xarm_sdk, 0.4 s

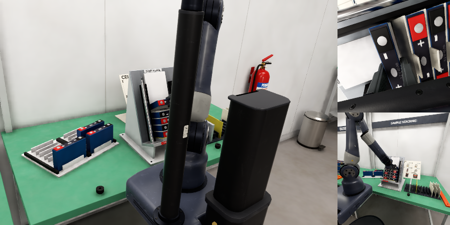R 418 -200 245, 82 -2 -58, -58 2 -82, 27. Base. Camera -506 548 704, 71 -58 -40, -60 -80 8
arm.set_servo_cartesian([418.2, -200.2, 245.1, -125.3, 0.0, -91.7])
arm.set_gripper_position(207)
base.move(0.0, 0.0, 0.0)

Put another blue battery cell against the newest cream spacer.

arm.set_servo_cartesian([419.7, -199.0, 244.8, -125.2, 0.0, -91.7])
arm.set_gripper_position(323)
base.move(0.1, 0.1, 0.0)
